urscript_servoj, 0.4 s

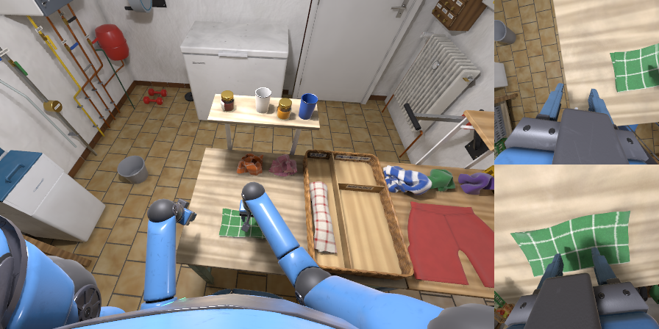R joints -33 13 77 0 -90 33, 443 21 60, 0 0 -100, 0 -100 0, 56. L joints 13 -16 119 5 -81 -33, 410 273 133, 38 0 -93, -32 -94 -13, 50. Torso joints 802. Base. Head 6 54. Camera 103 8 918, 58 6 -81, 10 -99 0
servoj([-0.5786, 0.2220, 1.3507, -0.0014, -1.5728, 0.5825]) # right
rq_move(103) # right
servoj([0.2278, -0.2816, 2.0718, 0.0852, -1.4144, -0.5764]) # left
rq_move(119) # left
set_torso([0.802])
set_base([0.000, 0.000, 0.0000])
set_head([0.1003, 0.9460])

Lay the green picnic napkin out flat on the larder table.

servoj([-0.5774, 0.2341, 1.2746, -0.0013, -1.5087, 0.5817]) # right
